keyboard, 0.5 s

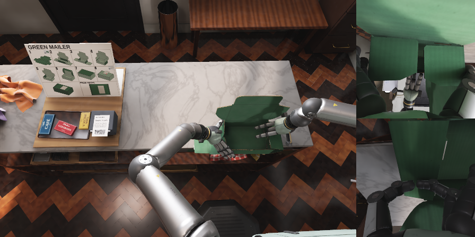R 496 1011 370, 0 99 10, -100 0 -5, 1, tips 0 -11 128, 23 98 133, 0 8 129, -23 96 135. L 266 1049 348, 82 58 5, -6 1 100, 126, tips 0 98 129, 23 -98 131, 0 -94 134, -23 -101 130. Base. Camera 1940, 1 92 40, 100 -1 0

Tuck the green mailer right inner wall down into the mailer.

R> d6 f6 i2 j16 z18 thumb 0 -6 0 index 0 1 -1 middle 0 10 0 ring 0 1 -1
